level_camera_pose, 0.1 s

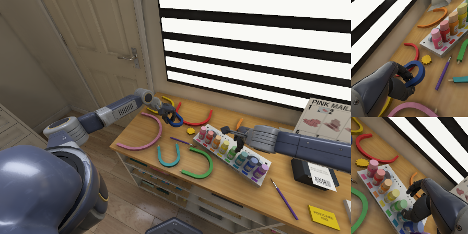R 277 520 330, 0 100 1, 35 -1 94, 44, tips 15 17 124, 24 76 125, 6 76 125, -10 40 66, -21 39 60. L -36 571 520, 2 100 -6, -82 -2 -58, 9, tips 15 -34 124, 24 -58 125, 7 -59 125, -10 -43 56, -22 -42 51. Base. Camera 656, 0 72 70, 100 0 0
R569630332500600501535499594044t500500500i500500500m500500500r500500500l500500500 L491643380502600494418498442009t500500500i500500500m500500500r500500500l500500500 B500500500

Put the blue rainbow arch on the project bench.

R569630332501600500536500593043 L491653380500600499420500440000t503479492i497512495m499511495l501501501
